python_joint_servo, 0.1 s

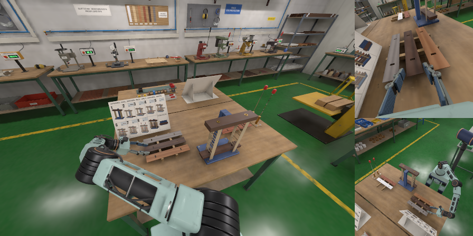R joints -52 81 -37 56 -7 82 -54, 549 147 32, -1 -82 -58, -100 0 1, 60. Torso joints 430. Base. Head -20 39. Camera 1 106 718, 73 -26 -63, -33 -94 0
arm.servo_j([-0.912, 1.417, -0.640, 0.972, -0.118, 1.427, -0.936])
arm.gripper.move(0.060)
torso.move(0.430)
base.move(0.000, 0.000, 0.000)
head.move(-0.341, 0.681)

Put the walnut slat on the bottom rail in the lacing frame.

arm.servo_j([-0.910, 1.422, -0.637, 0.977, -0.118, 1.414, -0.932])
base.move(0.000, 0.000, 0.001)
